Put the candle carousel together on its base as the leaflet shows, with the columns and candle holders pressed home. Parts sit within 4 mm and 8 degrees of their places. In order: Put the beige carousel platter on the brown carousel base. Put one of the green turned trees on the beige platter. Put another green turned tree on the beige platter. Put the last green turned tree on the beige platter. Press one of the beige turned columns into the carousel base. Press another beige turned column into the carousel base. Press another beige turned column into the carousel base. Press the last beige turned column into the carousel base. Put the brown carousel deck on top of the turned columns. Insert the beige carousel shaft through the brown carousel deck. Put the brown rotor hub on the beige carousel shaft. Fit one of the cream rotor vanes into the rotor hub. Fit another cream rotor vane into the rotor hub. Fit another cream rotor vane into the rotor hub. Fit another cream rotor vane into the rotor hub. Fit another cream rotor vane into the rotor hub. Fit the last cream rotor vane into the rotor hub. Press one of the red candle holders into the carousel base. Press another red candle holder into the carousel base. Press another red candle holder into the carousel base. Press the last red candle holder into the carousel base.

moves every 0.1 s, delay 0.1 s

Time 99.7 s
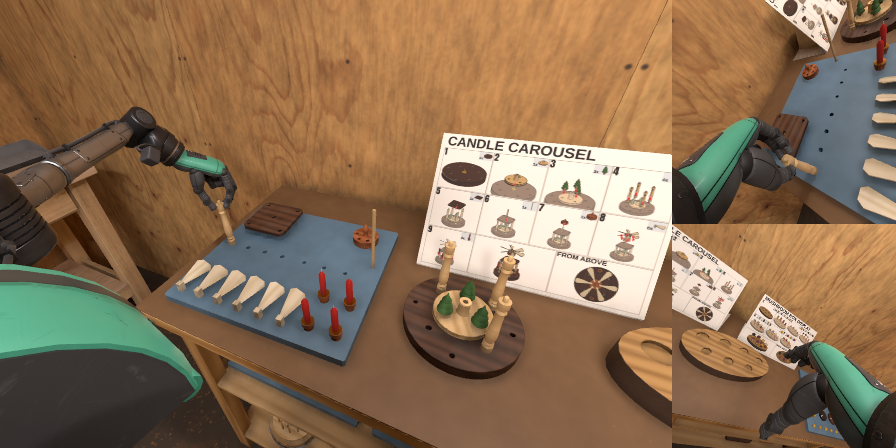C535 R635542239516597520557474578096t515488623i521606624m504606625r487607622l472604602e588539138 L427591407500600500410500456013t515468625i524440626m507440626r490460566l479461559e406541316 E536532

L500499500r500500497l500500497
Lt501493498m499504498
Lt500493498r500500497
Lt500492498i500504499m500504499r500500497l501499498
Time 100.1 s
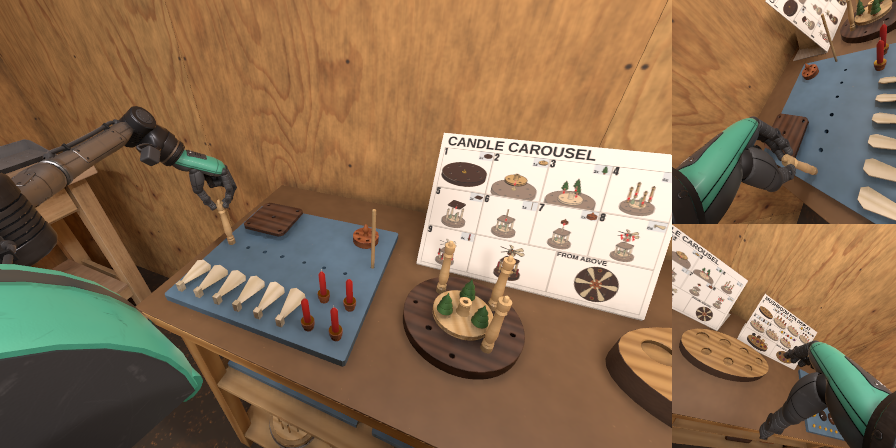C535 R635542239516597520557474578096t515488623i521606624m504606625r487607622l472604602e588539138 L427591407500600500410500456011t515467624i523441625m506441625r490460563l479461556e406541316 E536532

Ll501499498
L500498500r500500497l501499498
L500491499t500491498i499504499m499505498l500499498
L502483498t500491497m499505498r500499497l500500498
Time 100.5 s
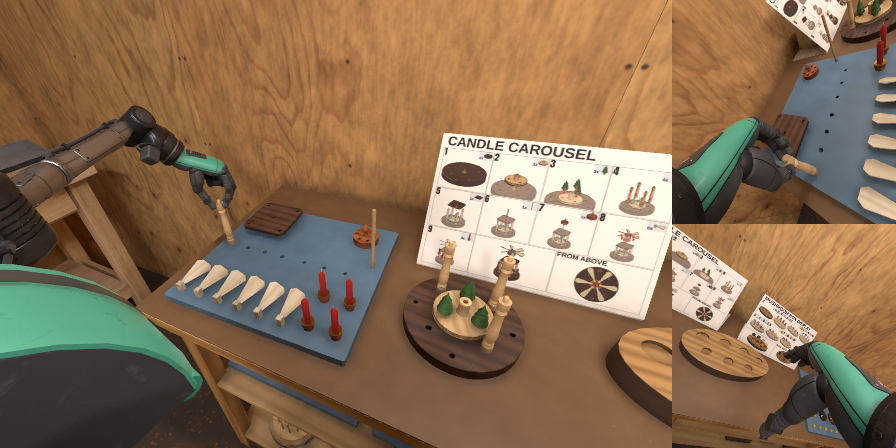C535 R635542239516597520557474578096t515488623i521606624m504606625r487607622l472604602e588539138 L427590407500600500410500456011t515467624i524441625m507441625r490460560l479460554e405540316 E536532

L510478495l500500498
L520477490500501500500i499505498r500499498l500499498
L534480483r500499498
L546485477500502500500
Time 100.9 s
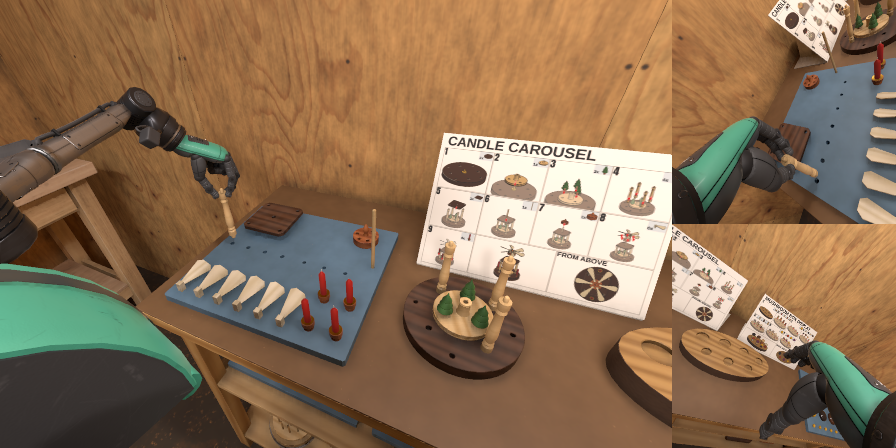C535 R635542239516597520557474578096t515488623i521606624m504606625r487607622l472604602e588539138 L436581402500600500410500456010t515467624i523442625m506441625r490459557l478459552e402536312 E536532

L552490473t501490497m500505498r500499499
L555493471500502500500t501489497m500506498r500499499
L556496470500503499500
L556497471500503499500
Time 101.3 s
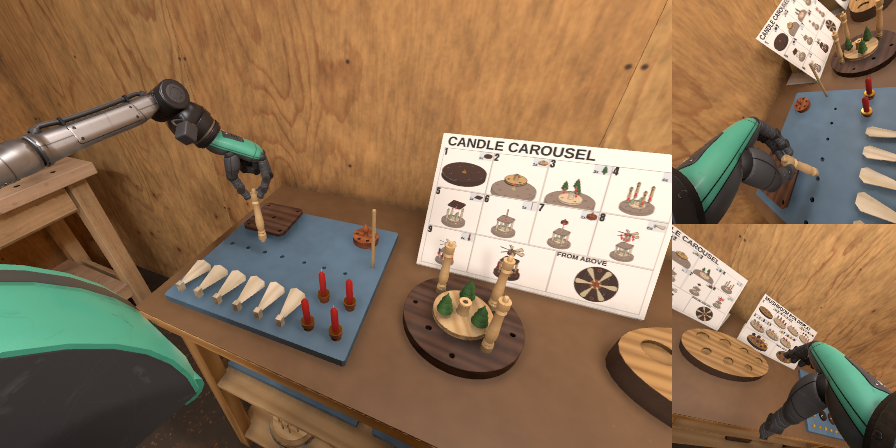C535 R635542239516597520557474578096t515488623i521606624m504606625r487607622l472604602e588539139 L459577390500600500408500460010t515467624i523441625m506441625r490458556l478458551e398532309 E536532

L556498471499503499500
L555500470499503499500
L555501470500503499500
L555502469500503499500
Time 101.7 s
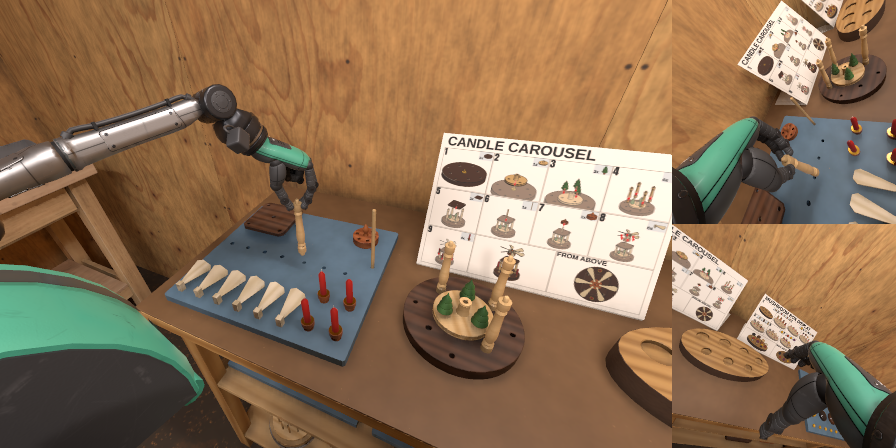C535 R635542239516597520557474578096t515488623i521606624m504606625r487607622l472604602e588539138 L483577377500600499407500464010t515467624i523441625m506441625r490457556l478458551e401535312 E536532

L554503468500503500500e516513517
L554503468500503500500
L554503468500503499500
L553506467
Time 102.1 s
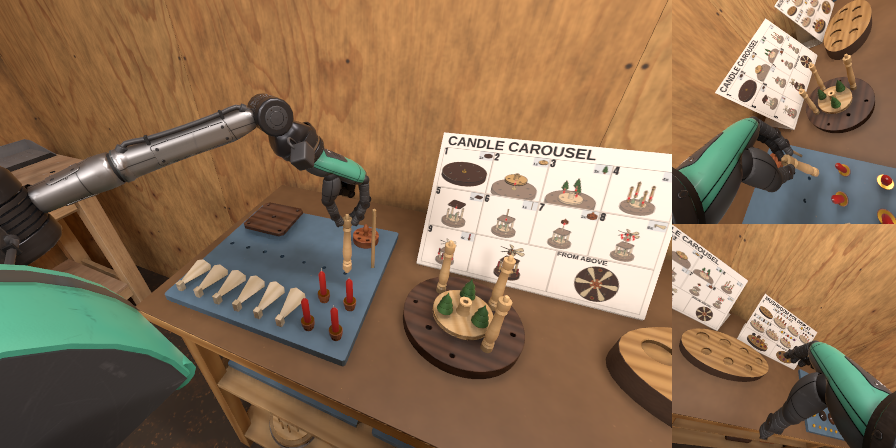C535 R635542239516597520557474578096t515488623i521606624m504606625r487607622l472604602e588539138 L507579362500600499405500468010t515467624i523441625m506441626r490457556l478458551e409542319 E536532

L551506465500502500500
L550506464500502500500
L544507465500502499500
L537507468e527510511
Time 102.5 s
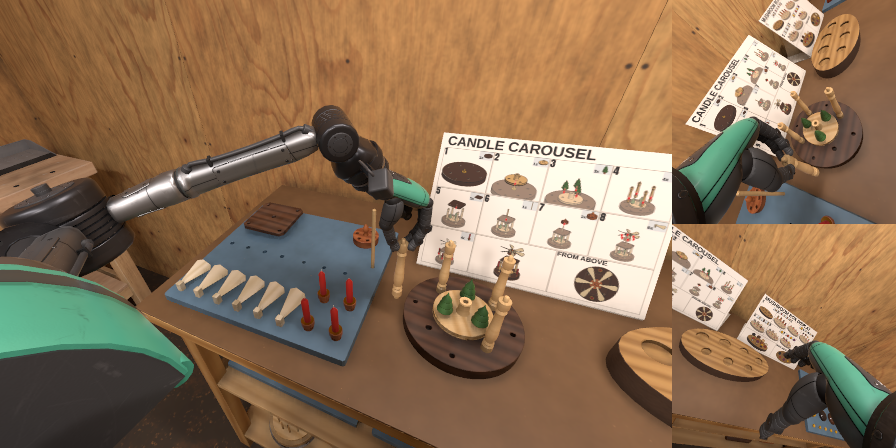C535 R635542239516597520557474578096t515488623i521606624m504606625r487607622l472604602e588539138 L528582347500600499404500471010t515467624i523441625m506441626r490457556l478458551e423550327 E536532

L525506473
L514504479500501500500
L505503489
L501501497
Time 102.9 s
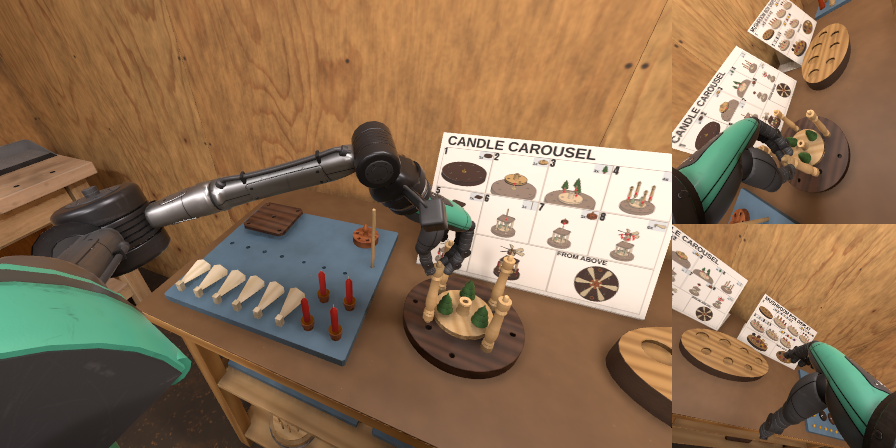C535 R635542239516597520557474578096t515488623i521606624m504606625r487607622l472604602e588539139 L536583338500600499404500472010t515467624i523441625m506441626r490457556l478458551e429552329 E536532

hold
hold
L502505501
L503510501
L502511501
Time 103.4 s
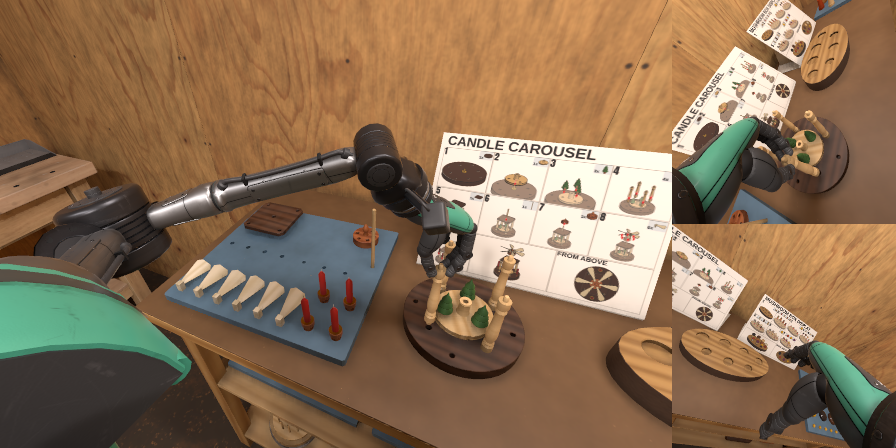C535 R635542239516597520557474578096t515488623i521606624m504606625r487607622l472604602e588539138 L537585338500600499404500472010t515467624i523441625m506441626r490457556l478458551e430553329 E536532

L501509501
L500505500
hold
L500500500
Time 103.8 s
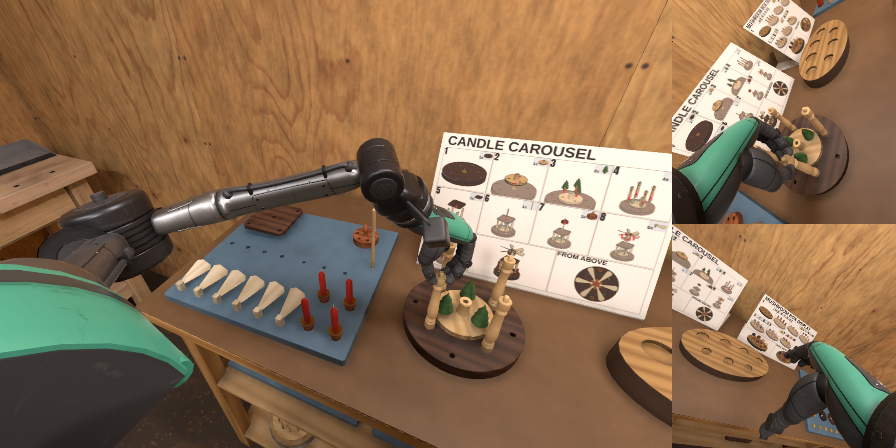C535 R635542239516597520557474578096t515488623i521606624m504606625r487607622l472604602e588539138 L537588338500600499404500472010t515467624i523441625m506441626r490457556l478458551e430554329 E536532

L500500500
Lt500488496i499506498m500508496
L498501498502500498500t501483494i499509497m499510495
L496503497503500497500t501482494
L497506497m499510495
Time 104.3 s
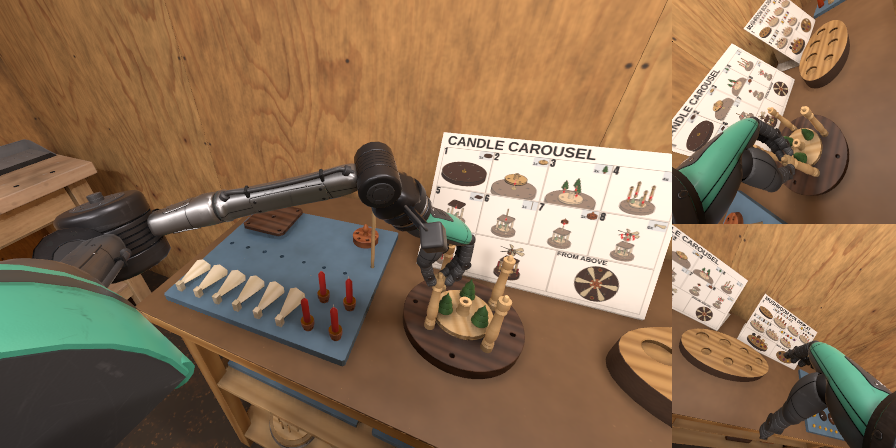C535 R635542239515597520557474578096t515488623i521606624m504606625r487607622l472604602e588539138 L536589338503600501404503472009t515466624i524442625m506442625r490457556l478458551e427554328 E536532

L499508499501500499500
L500507500
hold
L500503501
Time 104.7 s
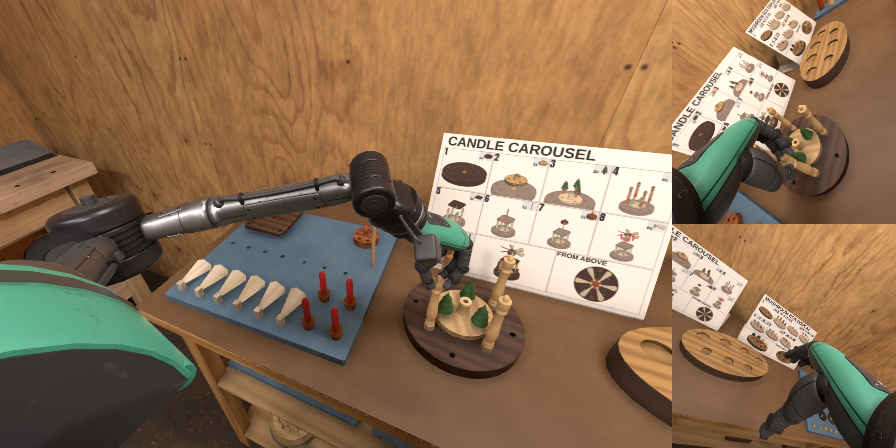C535 R635542239516597521557474578096t515488623i521606624m504606625r487607622l472604602e588539139 L536590338504600503404505472008t514466624i524443625m505442625r490457556l478458551e427554328 E536532

L500500501
L500500501
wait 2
Lt501491498i499504499m500505498
Lt500501500i500501500m500501500
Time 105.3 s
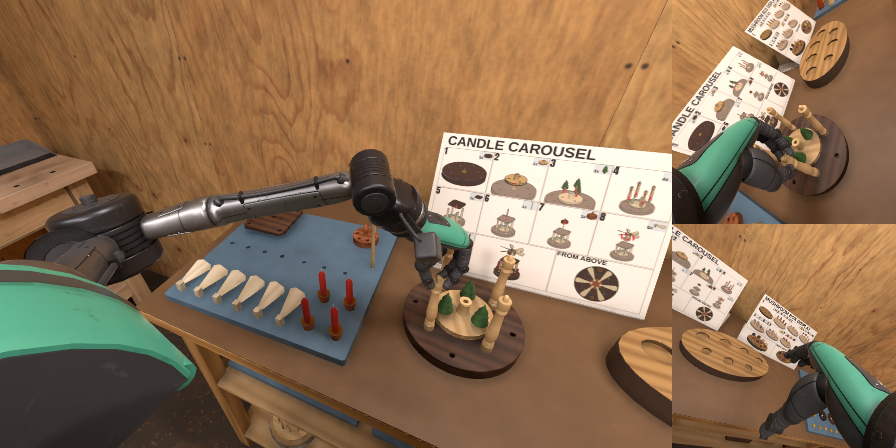C535 R635542239516597520557474578096t515488623i521606624m504606625r487607622l472604602e588539139 L536590338503600502404504472012t515468624i524442625m505441625r490457556l478458551e427554328 E536532

Li500499500m500499500
L500500500t500501500i500498500m500498500
Lt500501500i500497500m500498500
Lt500502500i500497500m500497500
Lt500508500i500492500m500492500r500500503l500501501
Li500492500r500501504l501502505
Lt500505500m501494500r500502507l500501504
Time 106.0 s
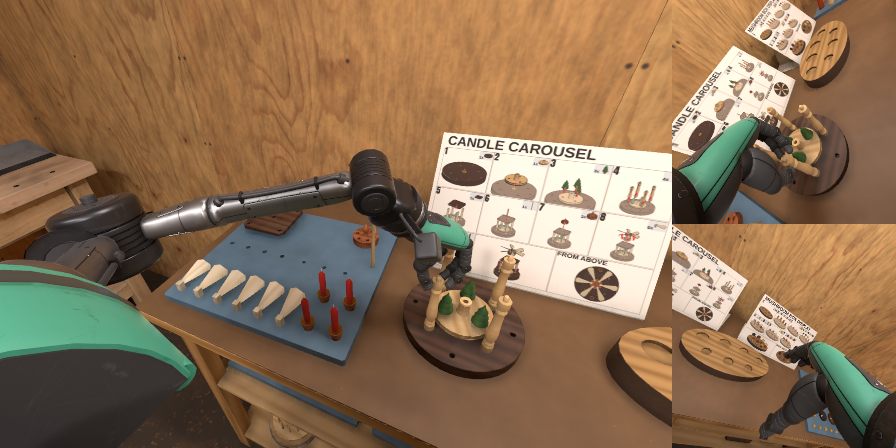C535 R635542239516597520557474578096t515488623i521606624m504606625r487607622l472604602e588539138 L536590338503600502404504472025t514474624i524434625m506434625r490458558l478459553e427554328 E536532

Li499497500l500501503
Lr500500503l500500502
Lr500500502
L500499500t501499500r500500502l500500502
L500497500
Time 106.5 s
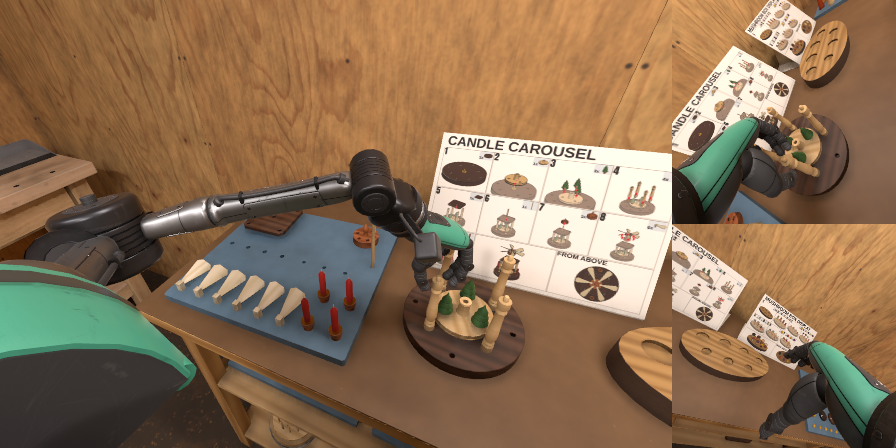C535 R635542239516597520557474578096t515488623i521606624m504606625r487607622l472604602e588539138 L536590338503600502404504472029t514476624i523431625m506432625r490459564l478460557e427554328 E536532

L500490500r500500502l500500502
L499481500
L499475500
L500474499
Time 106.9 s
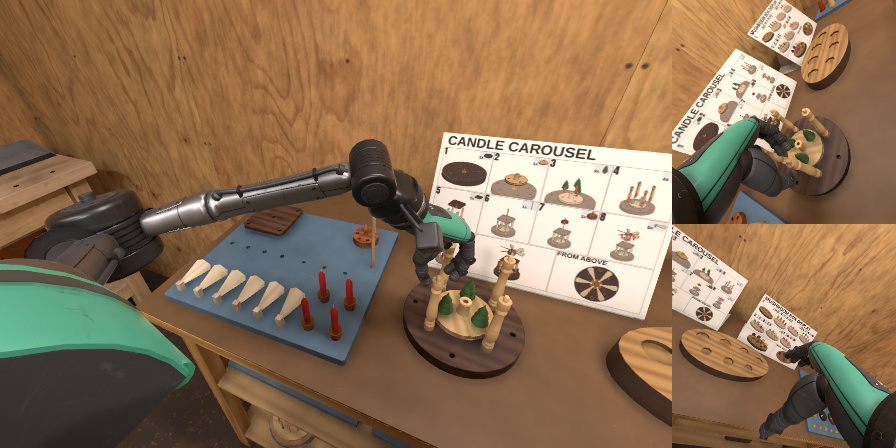C535 R635542239516597520557474578096t515488623i521606624m504606625r487607622l472604602e588539138 L536584338503600502404504472028t515475624i523431625m506431625r490459566l478460559e427552328 E536532

L500480499l501501501
L500490500
hold
hold
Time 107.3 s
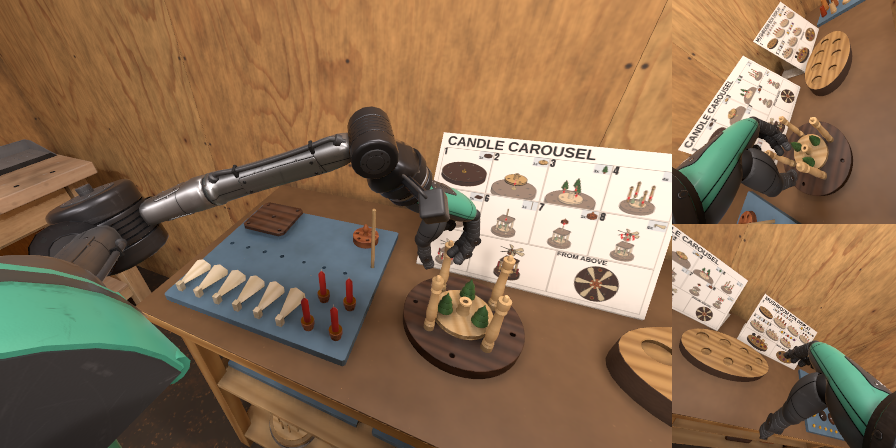C535 R635542239516597520557474578096t515488623i521606624m504606625r487607622l472604602e588539138 L536577338503600502404504472028t515475624i523431625m506431625r490459566l479461560e429551329 E536532

hold
Lt500502500i500496500m500499500
Lt499516502i501480500m500489501r500501505l500500501
Lt500538498i500461495m499470499r498492528l500500515
Lt500552487i498453488m498454491r494458547l497480540
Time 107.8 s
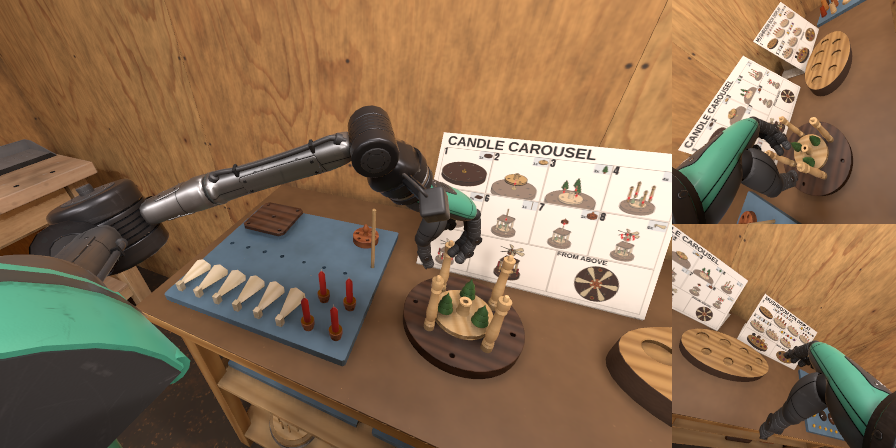C535 R635542239516597520557474578096t515488623i521606624m504606625r487607622l472604602e588539138 L536577338503600502404504472045t515483626i524420626m507426626r490460569l479461560e429551329 E536532

Lt500546481i497461484m498451483r493418536l492438539
Lt499528483m498467485r495419512l489416510
Lt500511490i499487491r501449492l492433486
Lm499494496r504484493l498468480
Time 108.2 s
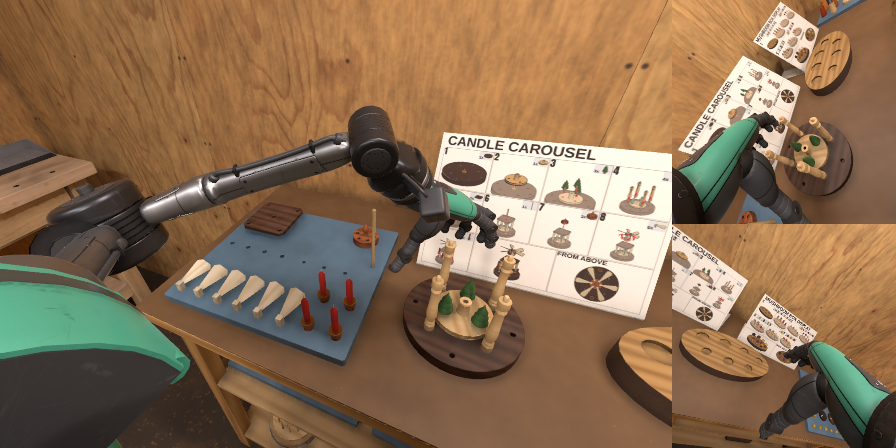C535 R635542239516597520557474578096t515488623i521606624m504606625r487607622l472604602e588539138 L536577338503600502404504472096t514534608i521375610m504374611r483381611l470393599e429551329 E536532

Lm500497498r504493496l500491490
L496499504500499500500t500496505i500504504m500504504r502502503l502501502
L490497511500498500500t500496505l502502503
L481495520500497500500i500505504
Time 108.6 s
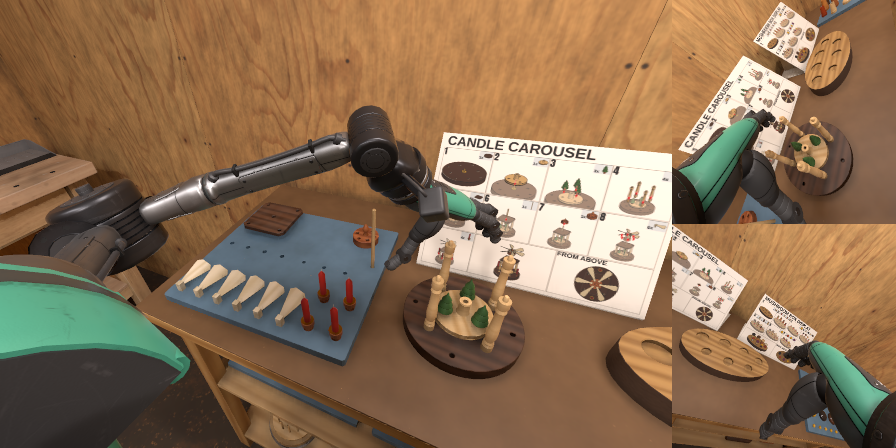C535 R635542239515597520557474578096t515488623i521606624m504606625r487607622l472604602e588539138 L535577339503600502404504471096t515534609i521372609m504372611r488372607l470377586e427550329 E536532

L472496528499495500500t500499500i500501501m500501500l501502502
L464498536499492500500t500495503i500503502m500502501
L459501543500490501500t500499500i500501500m500501500
L457505545500488501500t500496502i500503502m500502502
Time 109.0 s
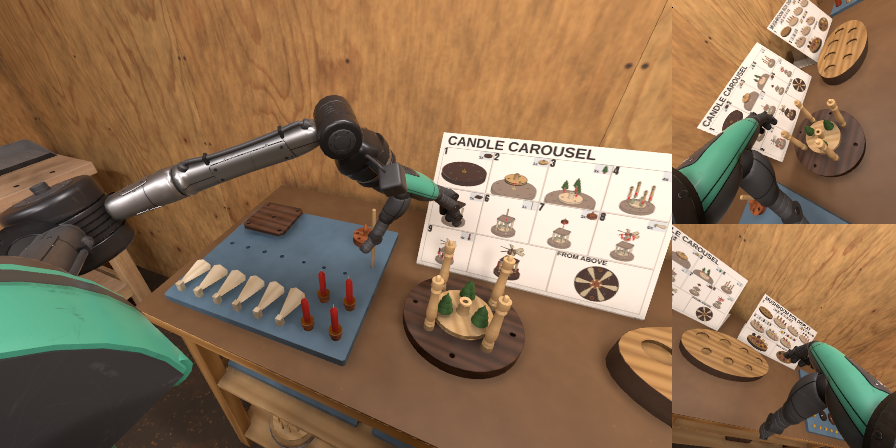C535 R635542239515597521557474578096t515488623i521606624m504606625r487607622l472604602e588539138 L522576352503600502407504462096t515530612i521376612m504376613r488376610l471381591e416546324 E536532

L457508545500487500500t500501499i500499500m500499500
L456510545500486500500t500501500i500499500m500499500
L456512545499485501500
L457515545499485501500
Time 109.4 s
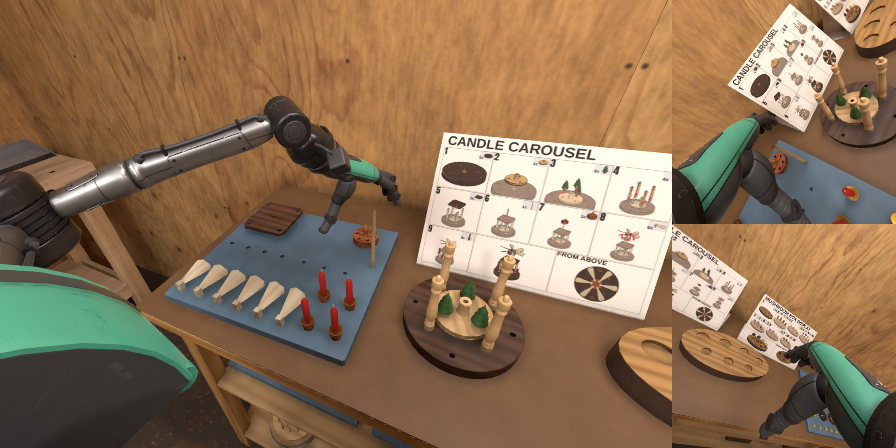C535 R635542239515597521557474578096t515488623i521606624m504606625r487607622l472604602e588539138 L503580372502600502417503444096t515530612i521376612m504376614r488376610l472382591e407541318 E536532

L458517545500485501500
L458518544500484501500
L458519543500484500500
L459520543500485500500
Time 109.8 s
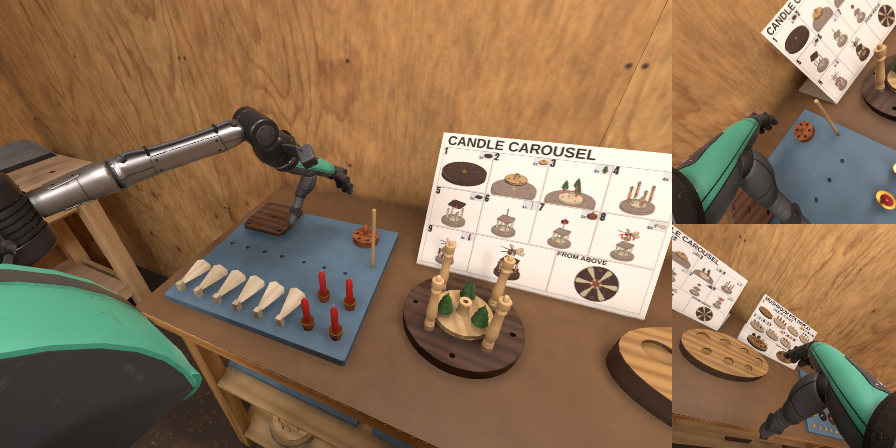C535 R635542239516597521557474578096t515488623i521606624m504606625r487607622l472604602e588539138 L484587392501600500432501426096t515531612i521376612m504375614r488376610l472382591e405541316 E536532

L459522543500486501500e506504505
L460524543500486501500
L460525543500487500500
L463527539500489500500
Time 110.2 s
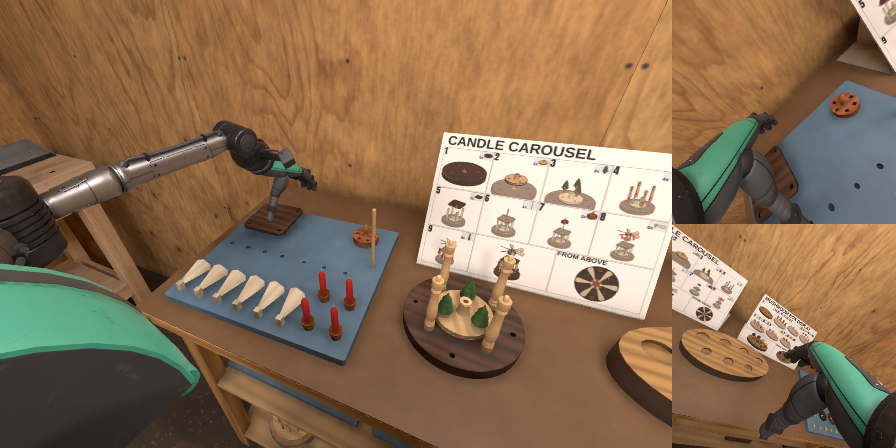C535 R635542239516597521557474578096t515488623i521606624m504606625r487607622l472604602e588539138 L466597411501600499449500414096t515531612i521376612m504375614r488376610l472382591e410545319 E536532

L468527534501491500500
L476525526501494501500
L485522517501496501500
L493515509
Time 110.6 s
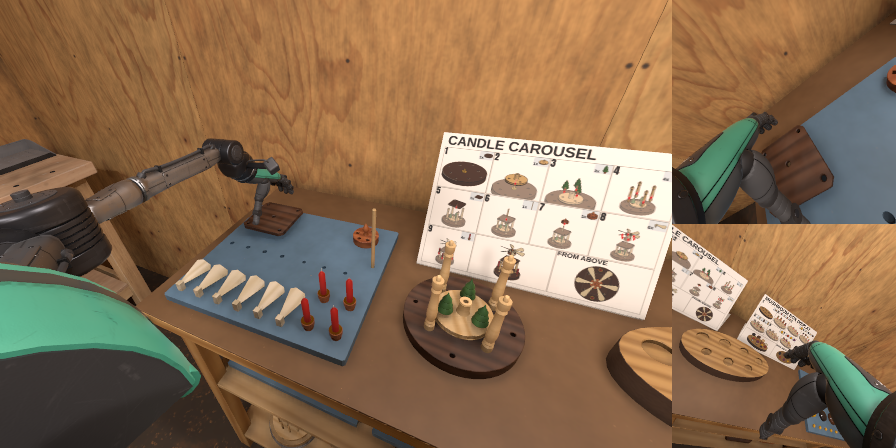C535 R635542239516597520557474578096t515488623i521606624m504606625r487607622l472604602e588539138 L453608424501600499460500408096t515531612i521376612m504375614r488376610l472382591e417550323 E536532

hold
hold
L501500500500499500500
hold
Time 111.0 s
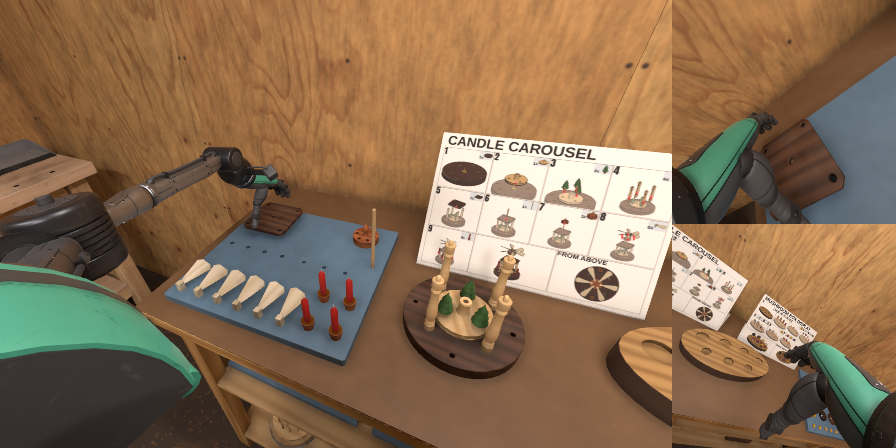C535 R635542239516597520557474578096t515488623i521606624m504606625r487607622l472604602e588539138 L452611426500600500461500408096t515531612i521376612m504375614r488376610l472382591e418551324 E536532

hold
L502506500500501500500
L503512499
L503513499
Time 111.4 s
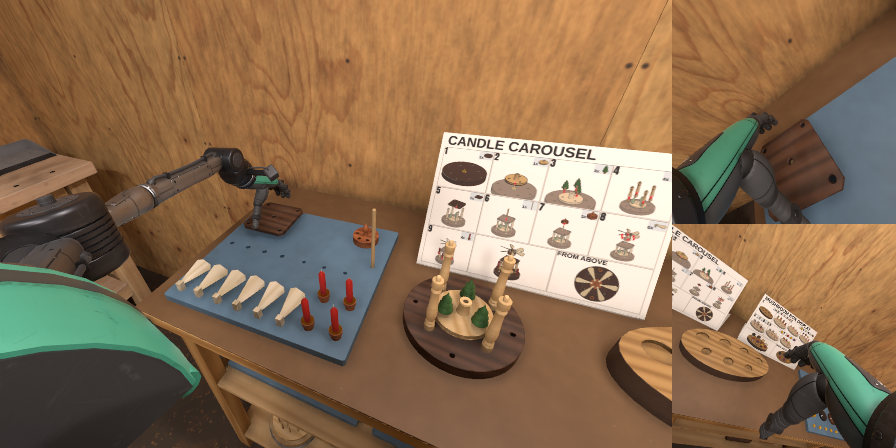C535 R635542239516597520557474578096t515488623i521606624m504606625r487607622l472604602e588539138 L452613426500600500461500408096t515531612i521376612m504375614r488376610l472382591e419552324 E536532

L501509500
L500504500
hold
L500500500
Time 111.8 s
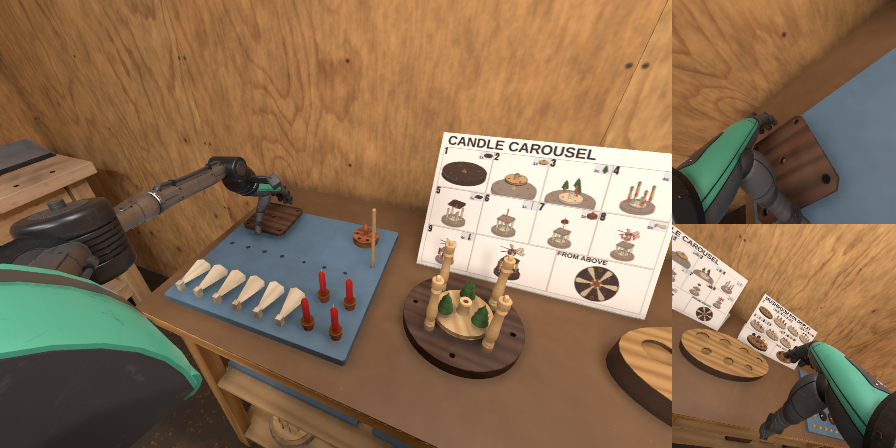C535 R635542239516597520557474578096t515488623i521606624m504606625r487607622l472604602e588539138 L453616426501600500461500408096t515531612i521376612m504375614r488376610l472382591e420553324 E536532

hold
L500500500t500497502i500503503m500503503r500502502l500503503
Lt500492505i500509507m500509507r500508506l500505505
L499501500t500489507i500508506m500507505r500506505l500503503
Lt500495503i500503501m500502500r500506504l500503502
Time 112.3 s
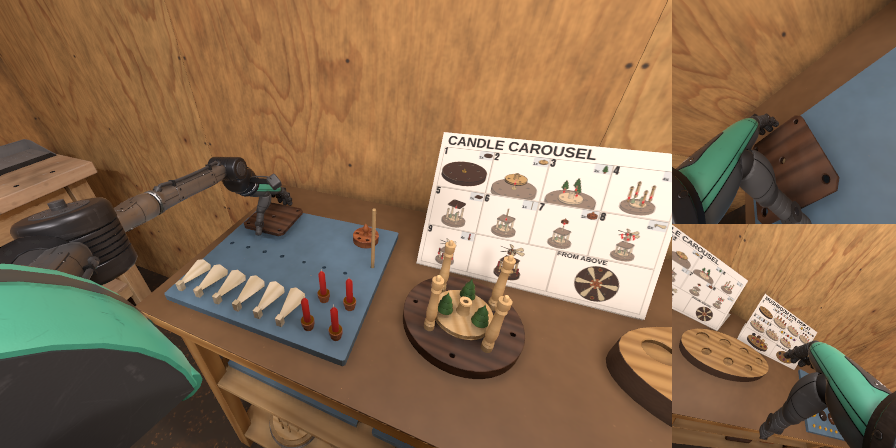C535 R635542239516597520557474578096t515488623i521606624m504606625r487607622l472604602e588539138 L453617426500600500461500408096t515524616i521382618m504382619r488381614l472386595e420553324 E536532

Lt500503497i500503501m500503501r500502501l500502502
Lt500505496i500504502m500502501r500506504l500506504
Lt500499500i500507504m500504502r500507504l500505504
Lt500491504i500509504m500504501
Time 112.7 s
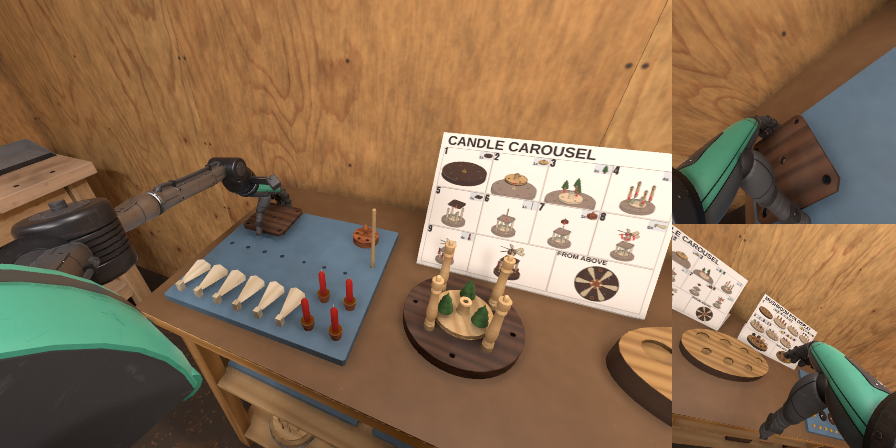C535 R635542239516597520557474578096t515488623i521606624m504606625r487607622l472604602e588539138 L453617426501600500461500408096t515526615i521386619m504384620r488386618l472391599e420553324 E536532

Lt501489505i500509503m500504501
Lt500489505i500510504m500506503r500503501l500502501
Lt499489504i500512505r500504501l500503502
hold
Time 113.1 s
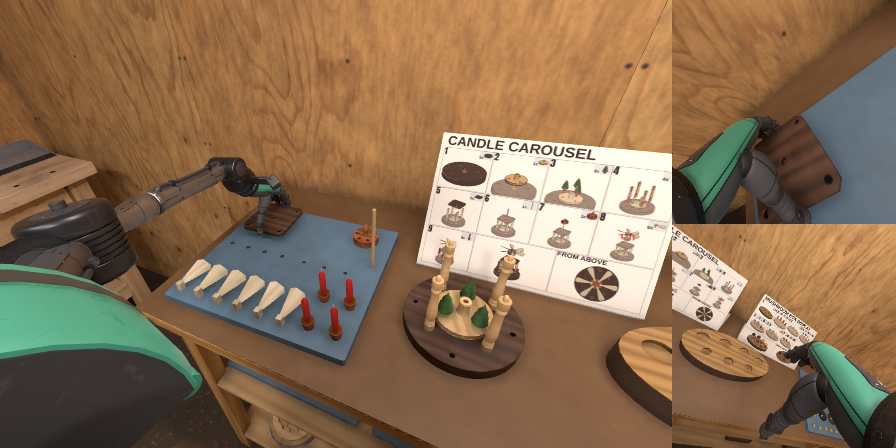C535 R635542239516597520557474578096t515488623i521606624m504606625r487607622l472604602e588539139 L453617426501600500461500408096t516522618i521387620m504387621r488387619l472394601e420553324 E536532

hold
Lt498490503
L500500500
L500499500t498494502i500510504m500504501
L501491500t498495501i500509503
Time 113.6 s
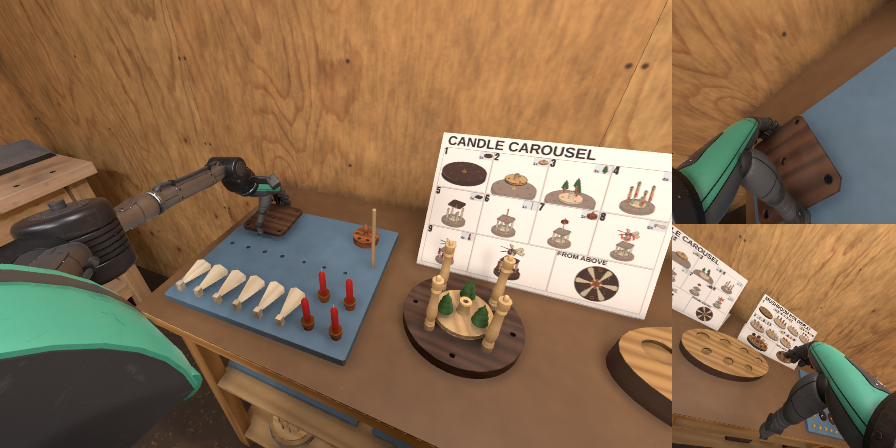C535 R635542239516597520557474578096t515488623i521606624m504606625r487607622l472604602e588539138 L453617426501600500461500408096t515522618i521386620m504387622r487387618l472395602e420553324 E536532

L501480499t498496500
L503466497t497497500i500508503m500503500r501503501
L508457493500501500500t497495501i500510503
L517452485t497494502i500512504m501504501r501504502
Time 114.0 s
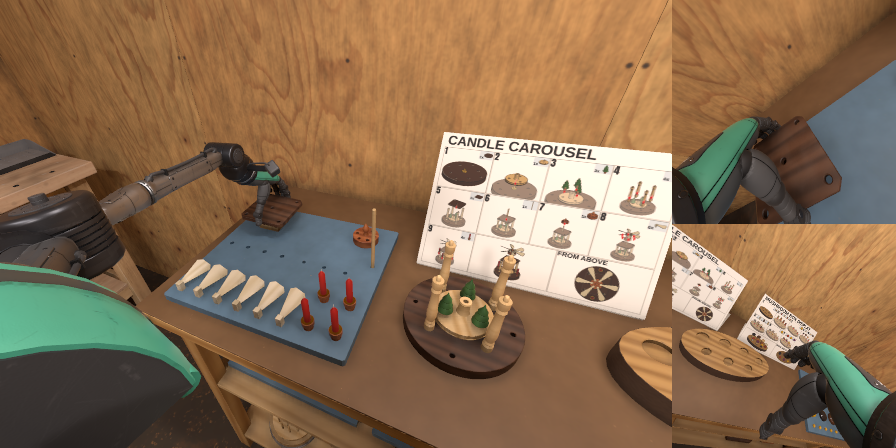C535 R635542239516597520557474578096t515488623i521606624m504606625r487607622l472604602e588539138 L454604424500600500460500408096t515521618i521386620m504386621r488387618l472395602e416549323 E536532

L526451478500501500500t497493502i500513504m501505501r500505502
L534457472t497492503
L539464468500501500500r500506502
L542471465i499512504m500504501
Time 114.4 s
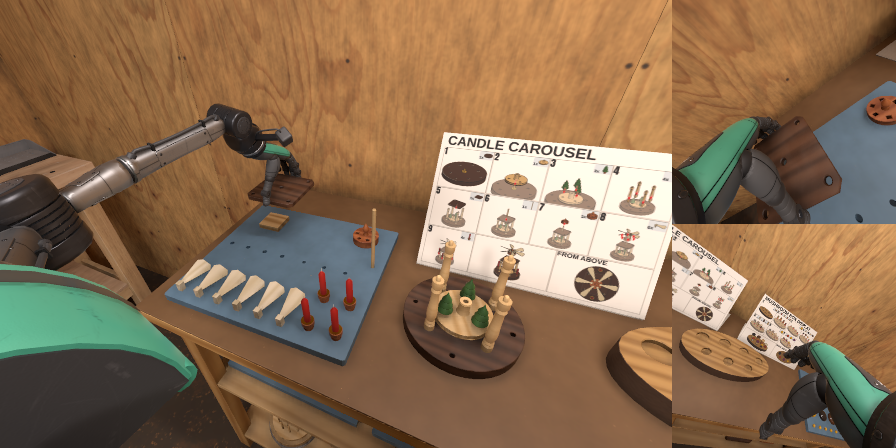C535 R635542239516597520557474578096t515488623i521606624m504606625r487607622l472604602e588539138 L468586413500600500459500409096t514522618i522388620m505387621r488388619l472395602e411543320 E536532

L545476463499502500500t498491503e499493500
L547482462t498492502
L547486462
L548490461500501499500t498494501i500511504
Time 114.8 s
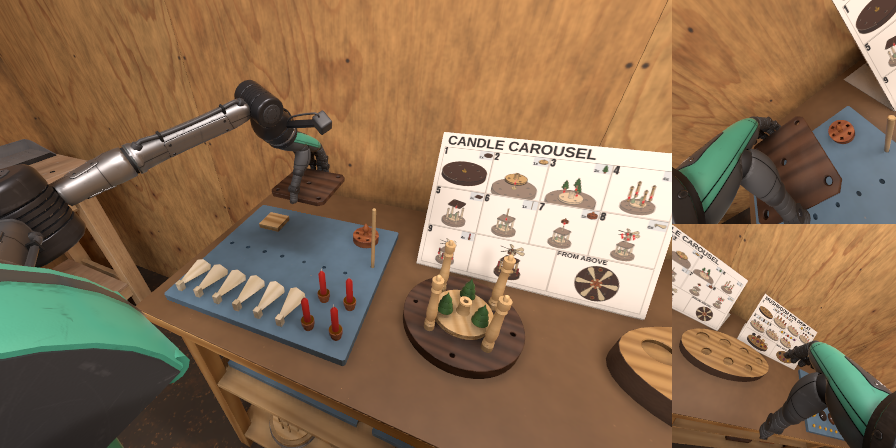C535 R635542239516597520557474578096t515488623i521606624m504606625r487607622l472604602e588539138 L488577396500600500458500409096t515522618i521387620m504387621r488388619l472395602e412542321 E536532

L548492460500502499500
L548495460t498492502
L548498461499502500500i500512504m500504501
L548501461
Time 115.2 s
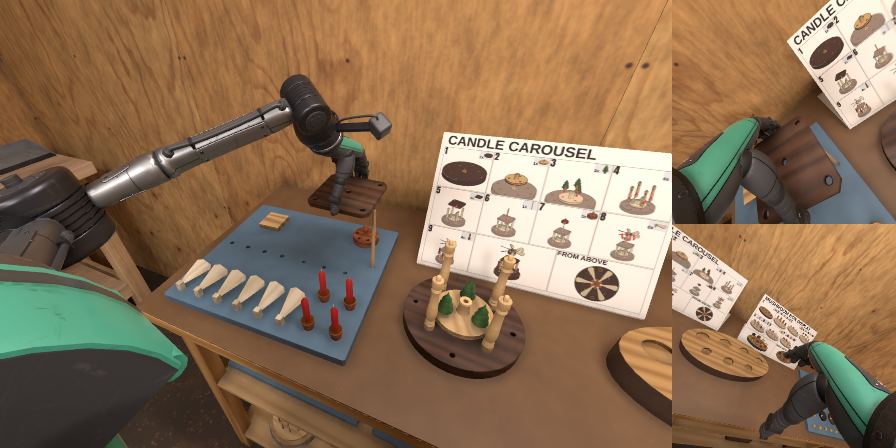C535 R635542239516597520557474578096t515488623i521606624m504606625r487607622l472604602e588539138 L509575379501600500456501410096t515522617i521387620m504387621r488388619l472395602e419545326 E536532

L548503460r500506502e532508514
L548504460500501500500e535507513
L547506461500502500500e540508512
L547509461
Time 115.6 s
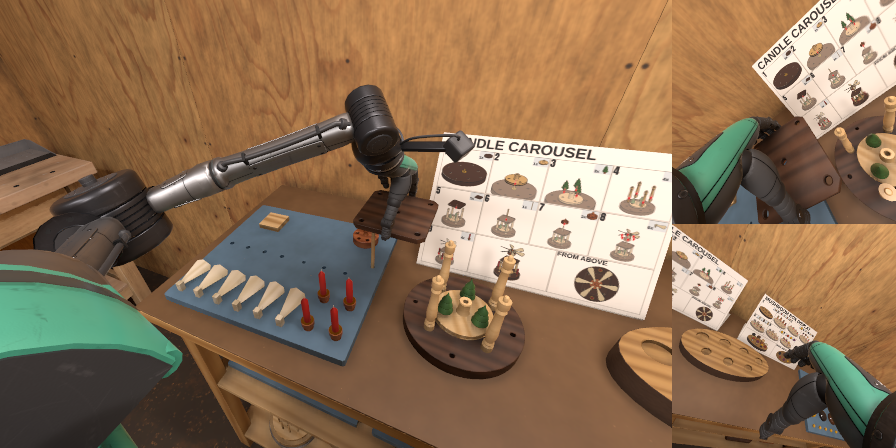C535 R635542239516597520557474578096t515488623i521606624m504606625r487607622l472604602e588539138 L529577362500600500454500411096t515522617i521387620m504387621r488388619l472395602e435549332 E536532

L546511462
L542510465500501500500
L536510469
L528508477
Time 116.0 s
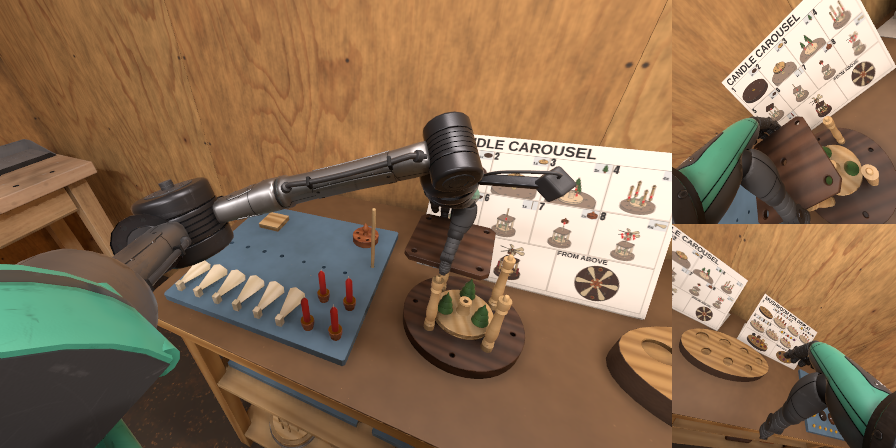C535 R635542238516597520557474578096t515488623i521606624m504606625r487607622l472604602e588539138 L548582346500600500453500412096t515522617i521387620m504387621r488388619l472395602e453554333 E536532

L519506484500501499500
L509503492
hold
Lt498494502i499513504r501507502
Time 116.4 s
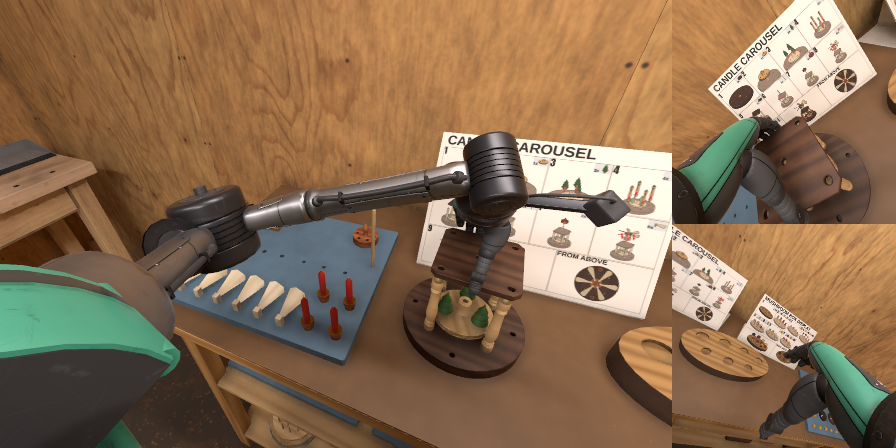C535 R635542239516597520557474578096t515488623i521606624m504606625r487607622l472604602e588539138 L553583342501600500453501412096t515522617i521387620m504387621r488388619l472395602e458555333 E536532

hold
L500500500
L500502501500500499500
L501505502
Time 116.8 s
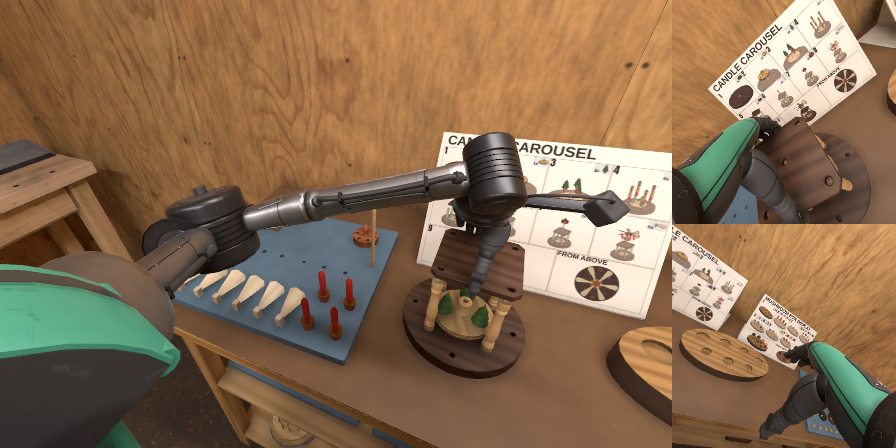C535 R635542239515597520557474578096t515488623i521606624m504606625r487607622l472604602e588539138 L553584342501600500453501412096t515523617i521388620m504388622r488389619l472395602e457556333 E536532

L500507501500500499500
L500508500e497500500
L500509500
L500509500
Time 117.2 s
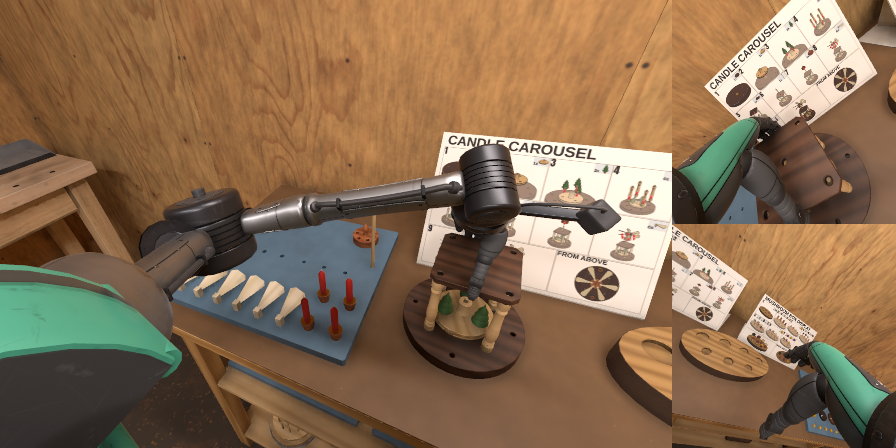C535 R635542239516597520557474578096t515488623i521606624m504606625r487607622l472604602e588539138 L553587343502600500453501412096t515523617i521388620m504388621r488388619l472395602e457556333 E536532

L499506499
hold
L499499499
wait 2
Lt501496502i500506503m500502501r500503501
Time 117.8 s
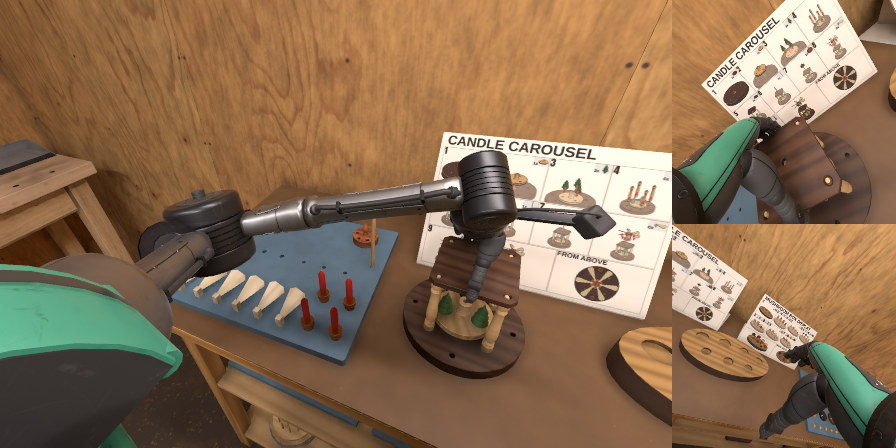C535 R635542238515597520557474578096t515488623i521606624m504606625r487607622l472604602e588539138 L553588343502600500453501412096t515523617i521387620m504388621r488388619l472395602e456557333 E536532

Lt500499500i500500501m500500501r500499500
Lt500501499i500499499m500499499r500499499l500499499
Lt498502499i500499499m500498499r500499499l500498498
Lt500503498i500499498m500498497r500498498l500497498
Lt499503498i500498498m500497498r500498498l500496498
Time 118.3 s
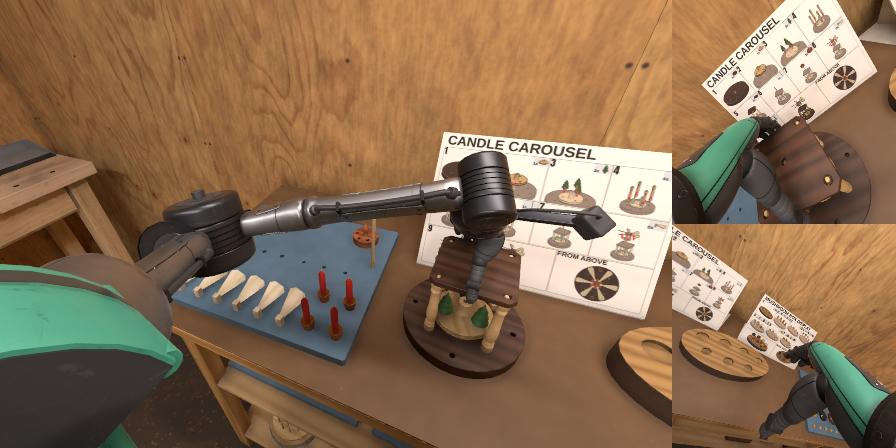C535 R635542239516597520557474578096t515488623i521606624m504606625r487607622l472604602e588539138 L553588343502600500453501412096t514525616i521385619m504385620r488386617l472393600e456557333 E536532

Lt499507495i500491493m500491493r500490493l500490492
Lt500505496i500492494r500491494l500489490
Lr500492494
hold
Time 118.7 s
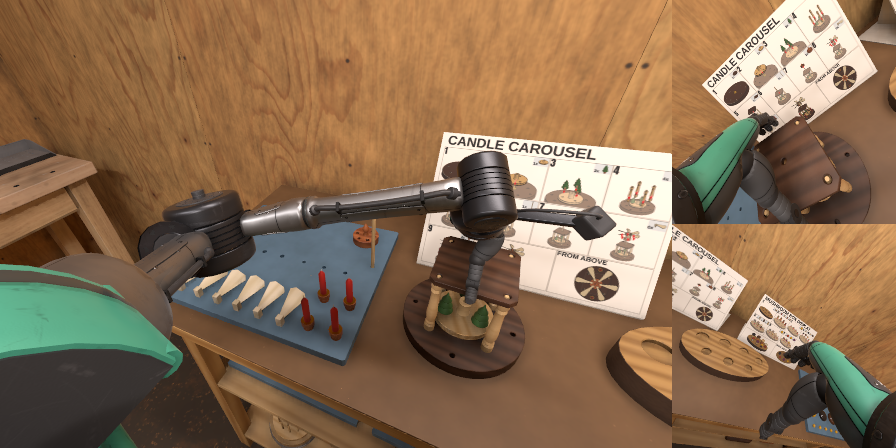C535 R635542239516597520557474578096t515488623i521606624m504606625r487607622l472604602e588539138 L553588343502600500453501412096t515531611i521377613m504377614r488377611l472384594e456557333 E536532

L500499500l499496497
L500497499l499496497
L500493499
L500489500l499498498
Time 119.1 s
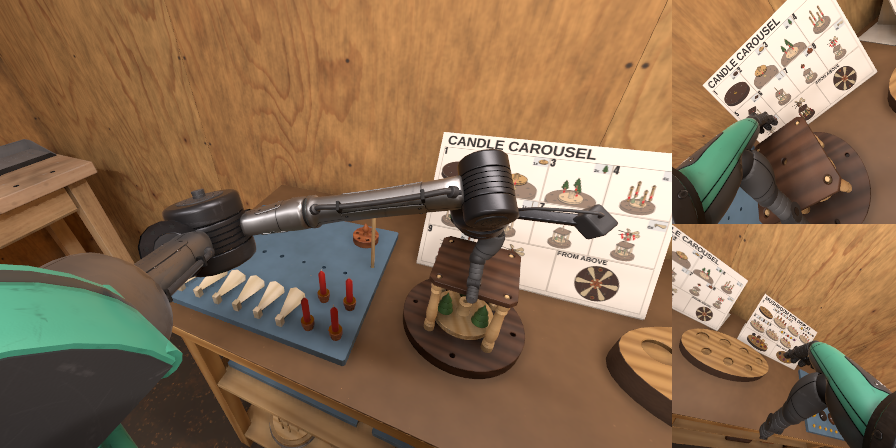C535 R635542239516597520557474578096t515488623i521606624m504606625r487607622l472604602e588539138 L553587342502600500453501412096t515531611i521376612m504376613r488375609l471381590e457556333 E536532

L500486500
L500484500
L500487500
hold
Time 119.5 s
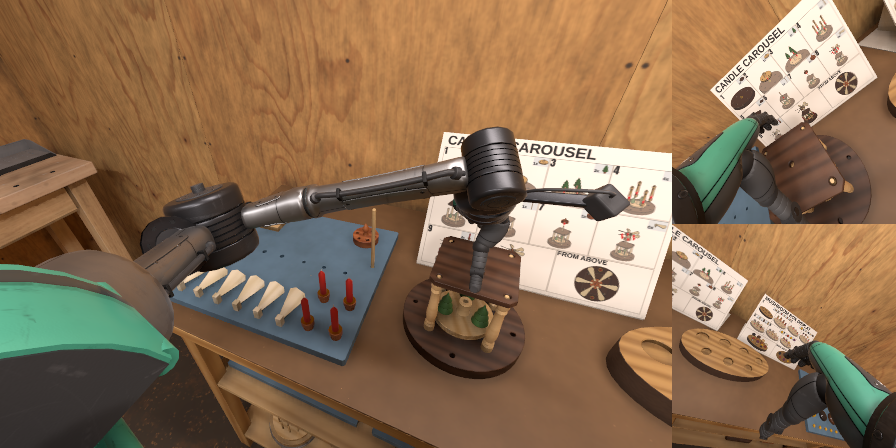C535 R635542239516597520557474578096t515488623i521606624m504606625r487607622l472604602e588539138 L553581342502600500453501412096t515531611i521376612m504376613r488375609l470379589e458554333 E536532

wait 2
Lt500499501i500501501
Lt500496504i501504504m500502502r499509504l500502502
Lt502490507i502511508m501508506r499544506l502521514
Lt501486509i502513510m502514510r501577483l505557514
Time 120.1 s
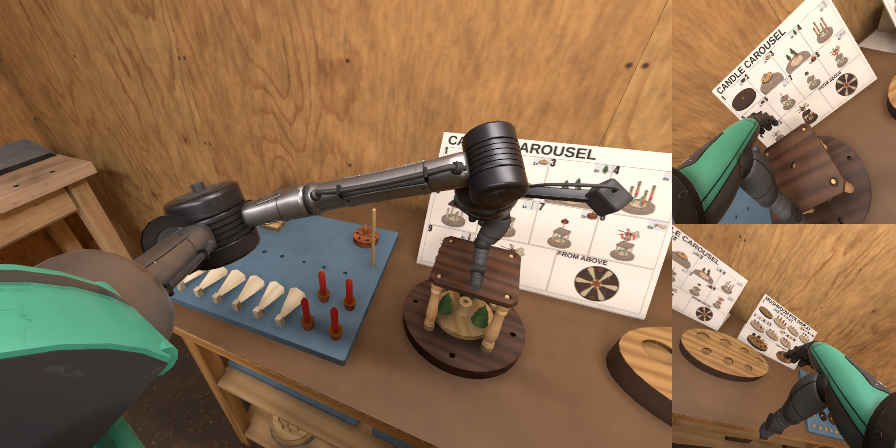C535 R635542239516597520557474578096t515488623i521606624m504606625r487607622l472604602e588539138 L553581342502600500453501412096t515527615i522380616m504378616r487388614l471384593e458554333 E536532

Lt500485508i502514508m502515510r503572460l508577485
Lt502490505i501509505r503541453l506559458
Lt499495502r501511471
Lr501501492l501503481
